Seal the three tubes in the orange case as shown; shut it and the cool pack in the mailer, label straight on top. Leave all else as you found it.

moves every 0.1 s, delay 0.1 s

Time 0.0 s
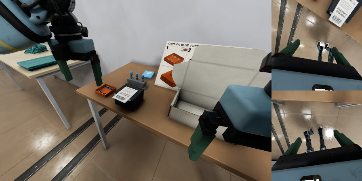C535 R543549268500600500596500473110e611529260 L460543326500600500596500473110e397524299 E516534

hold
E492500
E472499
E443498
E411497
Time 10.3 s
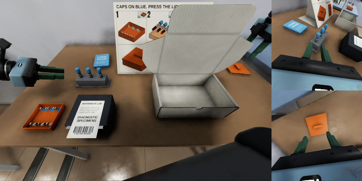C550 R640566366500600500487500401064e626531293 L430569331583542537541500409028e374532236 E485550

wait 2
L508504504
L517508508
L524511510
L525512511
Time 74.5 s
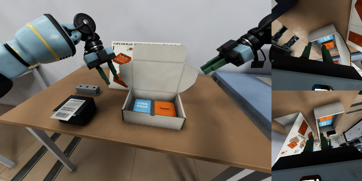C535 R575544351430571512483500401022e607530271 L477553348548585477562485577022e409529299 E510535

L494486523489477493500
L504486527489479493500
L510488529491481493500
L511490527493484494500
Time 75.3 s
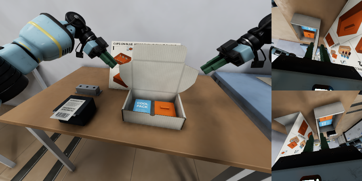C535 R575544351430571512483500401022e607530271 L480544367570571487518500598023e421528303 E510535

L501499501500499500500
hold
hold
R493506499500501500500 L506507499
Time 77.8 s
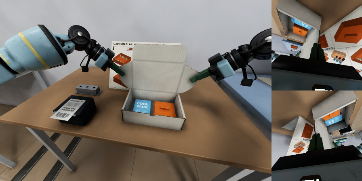C535 R563554347443571542442500419002e627536256 L490554361568570519474500597002e399529294 E510535

R493500491501526500500 L504502489501474500500
R493501491502525500500 L505502489502475500500
R492502492503524500500 L505503489503476499500e499488495
R492503493504524500500 L504504489504477499500e502497500
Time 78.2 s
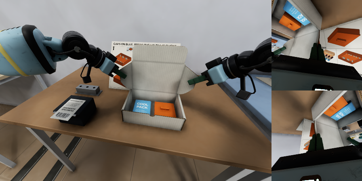C535 R560554343464568564415503448002e630530250 L492554356556568547438497578002e395521290 E510535

R491503493505524500500 L505504490504477498500e507504506
R491504493506524501500 L505505491505477497500e513506510
R491505493507524501500 L506506490507476496500e520502512
R491506493509524502500 L506507490508475495500e526499514
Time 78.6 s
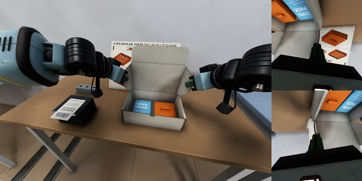C535 R556555339490560580402505483002e626527255 L494555351538559571414495551002e400522293 E510535

R491507493510524503500 L507508491509476493500e532501516
R492509493513522503500 L506509491511479492500e532503515
R493511492516519503500 L504511490514482492500e532505514
R495512491517513501500 L502512490515487493500e528509512
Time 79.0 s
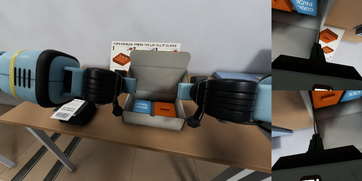C535 R552558336516542589402500518002e615529265 L497558346517542589402500518002e413523299 E510535

R497512491516507499500e486510513 L500513491515493494500e520512509
R497511492513503499500e486494508 L499512493513497496500e514507506
R498509495510501499514e483478506 L499509494510499498500e515494502
R499505497505500499510e486477503 L499506497505499499500e512489500
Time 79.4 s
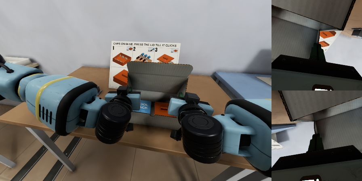C535 R550563332525519595404494526002e608528270 L497563342511518598401506510002e421525302 E510535

Re495488500
hold
hold
R498498493
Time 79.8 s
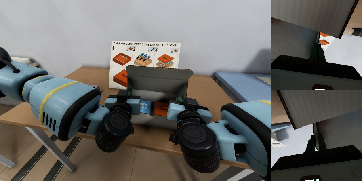C535 R550563331524516596404494526012e607524270 L497563341511515598401506510002e422523302 E510535

R495497480500501500504e492486501
R489490472500499499500e488476500
R483479471498497499511e488479498
R478467475496495498500e492476494
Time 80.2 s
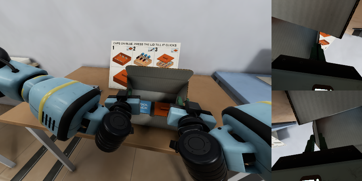C535 R547560322523517596403495524023e603517270 L497563341511515598401507511002e422523302 E510535

R473456480495492496510e493468488
R471450486494490495500e496465482
R471449493493489495509e502477484
R474449505492487495500e510499493
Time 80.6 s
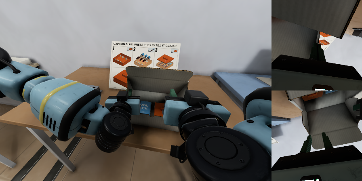C535 R535541314512523596401502512043e602504264 L497563341512515598401507511002e422523302 E510535

R477451517490484494509e513517503
R481453527489482492500e508515504
R483453533489481492508e498511507 L499502501
R484458533489480492500e493506508
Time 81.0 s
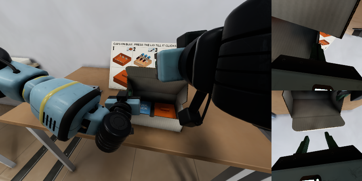C535 R525519322493538592402513487060e604510265 L497563341511515598401507510002e422523302 E510535

R486468531488480492500
R489482524488479492500
R494499516488479491500
R499514511487479491500
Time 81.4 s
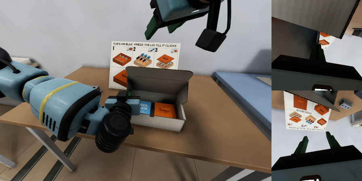C535 R519508334472557577413519454062e600510268 L497564341511515598401507511002e422523302 E510535

R501521507487478491500
R501523505487478491500
R502523504487478490500
R503524503487478490500
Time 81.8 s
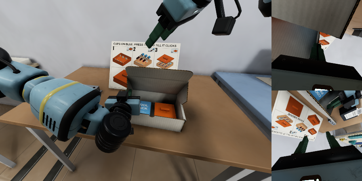C535 R519516337459575552436517425062e596515272 L497564341511515598401507510002e422523302 E510535

R503524503487479491500
R503524504487479491500
R504523504487479490500
R503522499489482492500
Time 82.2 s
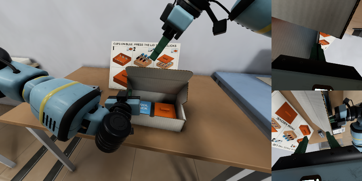C535 R521528338460590517471505405062e585517277 L497564341511515598401507510002e422523302 E510535

R500521492493488495500
R499520488497494497500
R498521486
R499525488
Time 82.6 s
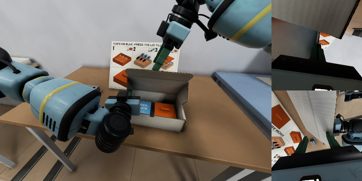C535 R520537333463593506482500402062e586521279 L497564341512514598401507511002e422524302 E510535

R500528493
R502528499
R503529505
R504527510
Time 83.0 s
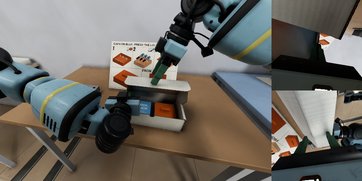C535 R520546332462592506482499402062e591528279 L497564341512514598401507511002e422524302 E510535

R503524513
R502517511
R501509507
hold
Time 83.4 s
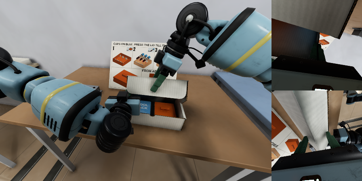C535 R521554336463593506482499402062e590531280 L497564341511515598401506510002e422524302 E510535

L500501500499500500500
hold
R500502502501500500491
R500503501
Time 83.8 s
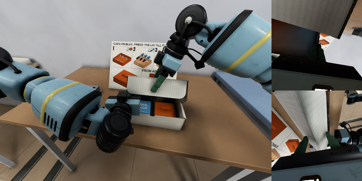C535 R521554336463593506483499402062e590532280 L497564341511515598401506510002e422524302 E510535

R500503501 L500501500499500500515
R500504500 L500501501498500500510
hold
L500499501
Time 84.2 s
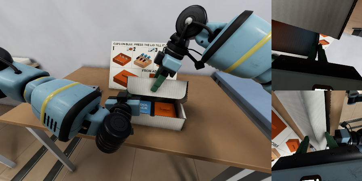C535 R521554336463593507483500401055e591532280 L497564341511516598401506510012e422524302 E510535

hold
L499498493
L497496482
L492494476500497500500e506489498
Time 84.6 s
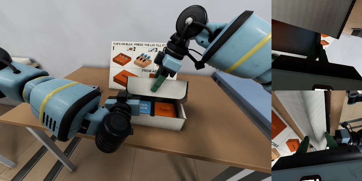C535 R521554336463593506483500401054e591532280 L496564338511516598401506510012e422523302 E510535

L484493477500493500500e509482496
R499503501499501500500 L472497489499487502500e502489497
R499503501499501500497 L458500506497481505500e492492496
R501505500503501499496 L457503515492485512500e484486491
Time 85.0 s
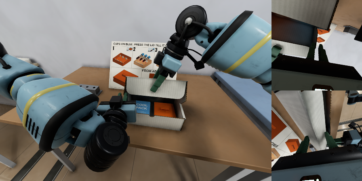C535 R520554336463593506483500401054e590532280 L487562332497517598400504497013e423518300 E510535

R502509496508501497500 L468507516485495522505e480481487
R501512493512501497500 L478511516479504528500
R501515493514501497500 L484512516476511530500
R501517492515500496500 L486511515476517529500
